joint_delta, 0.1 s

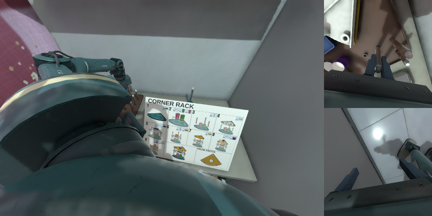R joints -17 25 -35 37 -138 11 -32, 32 -377 443, 1 -3 -100, -53 85 -3, 110. L joints 97 99 -118 70 -84 69 -121, 253 695 901, 0 0 -100, 100 -1 0, 15. Torso joints 450. Base. Head 52 46. Camera 79 63 1379, 43 55 -72, 78 -62 0

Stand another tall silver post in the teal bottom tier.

R501500499499502499499500 L504513535513479534506485 B500500500
